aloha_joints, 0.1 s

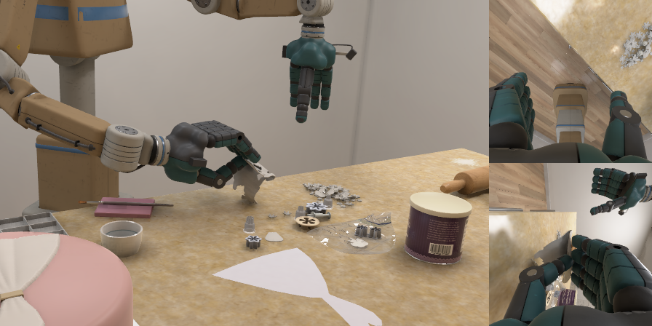R joints 2 37 73 123 -53 -98, 563 -346 96, 70 69 -19, 13 13 98, 0, tips 0 -9 177, 43 13 182, 14 13 182, -14 13 182, -43 13 182. L joints 71 -7 30 8 -96 114, 665 -9 155, 0 0 -100, 0 -100 0, 156, tips 0 97 180, 43 -93 183, 14 -93 183, -14 -93 183, -43 -93 183. Torso joints 691. Camera 815 -1514 456, -19 94 -30, 97 22 6
[1.242, -0.120, 0.520, 0.145, -1.668, 1.990, 1.00, 0.000, 0.097, 0.180, 0.043, -0.093, 0.183, 0.014, -0.093, 0.183, -0.014, -0.093, 0.183, -0.043, -0.093, 0.183, 0.036, 0.640, 1.269, 2.150, -0.930, -1.704, 0.00, 0.000, -0.009, 0.177, 0.043, 0.013, 0.182, 0.014, 0.013, 0.182, -0.014, 0.013, 0.182, -0.043, 0.013, 0.182, 0.691]

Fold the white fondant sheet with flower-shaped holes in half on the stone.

[1.243, -0.119, 0.520, 0.145, -1.668, 1.989, 1.00, 0.000, 0.097, 0.180, 0.043, -0.093, 0.183, 0.014, -0.093, 0.183, -0.014, -0.093, 0.183, -0.043, -0.093, 0.183, 0.013, 0.661, 1.265, 2.179, -0.943, -1.721, 0.00, 0.000, -0.007, 0.176, 0.043, 0.012, 0.182, 0.014, 0.011, 0.181, -0.014, 0.011, 0.181, -0.043, 0.011, 0.181, 0.691]
